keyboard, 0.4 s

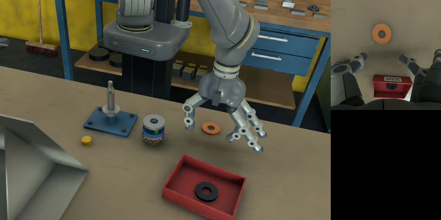R 168 518 631, 0 100 -1, 93 -1 -37, 88, tips 0 -64 176, 30 124 157, 0 48 177, -30 123 159. Camera 565, 5 59 81, 100 -8 0

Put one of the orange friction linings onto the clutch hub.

> d8 f9 w49 q1 x23 thumb 0 11 -2 middle 0 -4 -6
